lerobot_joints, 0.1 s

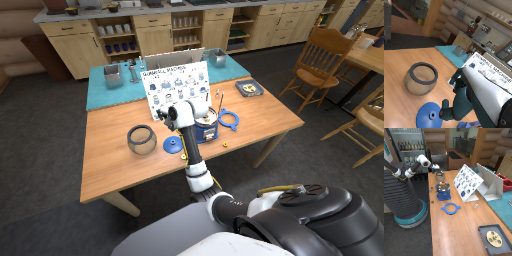R joints 21 -8 114 15 -88 -13, 532 -118 202, 14 21 -97, 92 34 21, 25, tips 16 19 107, 17 75 107, 6 44 74, -10 40 66, -22 39 60. Torso joints 335. Base. Head -25 48. Camera 84 -35 711, 57 -28 -77, -42 -91 2
{"j1.pos": 21.4, "j2.pos": -7.7, "j3.pos": 113.7, "j4.pos": 14.9, "j5.pos": -88.0, "j6.pos": -13.0, "grip.pos": 26, "thumb_x.pos": 16.2, "thumb_y.pos": 19.3, "thumb_z.pos": 106.7, "index_x.pos": 16.7, "index_y.pos": 74.9, "index_z.pos": 107.2, "middle_x.pos": 6.4, "middle_y.pos": 43.6, "middle_z.pos": 74.0, "ring_x.pos": -9.9, "ring_y.pos": 40.2, "ring_z.pos": 65.8, "little_x.pos": -21.6, "little_y.pos": 39.0, "little_z.pos": 59.6, "t1.pos": 335.2, "forward.pos": 0.0, "left.pos": 0.0, "turn_left.pos": 0.0, "pan.pos": -24.9, "tilt.pos": 48.0}

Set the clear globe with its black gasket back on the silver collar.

{"j1.pos": 24.3, "j2.pos": -7.0, "j3.pos": 105.9, "j4.pos": 24.4, "j5.pos": -86.0, "j6.pos": -26.2, "grip.pos": 27, "thumb_x.pos": 16.3, "thumb_y.pos": 19.2, "thumb_z.pos": 106.7, "index_x.pos": 16.7, "index_y.pos": 75.0, "index_z.pos": 107.1, "middle_x.pos": 6.5, "middle_y.pos": 43.8, "middle_z.pos": 73.4, "ring_x.pos": -9.9, "ring_y.pos": 40.4, "ring_z.pos": 65.7, "little_x.pos": -21.1, "little_y.pos": 39.1, "little_z.pos": 59.1, "t1.pos": 335.2, "forward.pos": 0.0, "left.pos": -0.1, "turn_left.pos": 0.0, "pan.pos": -24.8, "tilt.pos": 48.1}
